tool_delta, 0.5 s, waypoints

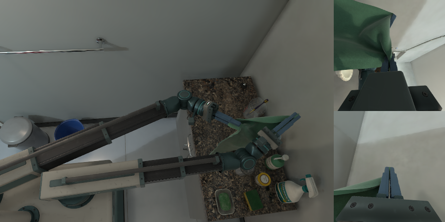R 517 662 319, 68 -49 54, 59 -7 -81, 3. L 317 712 303, 77 -28 -57, -12 -95 30, 3. Camera 2075, 7 90 44, 100 -7 0

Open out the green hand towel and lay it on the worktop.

R371358509516442505498 L616428371553543505497
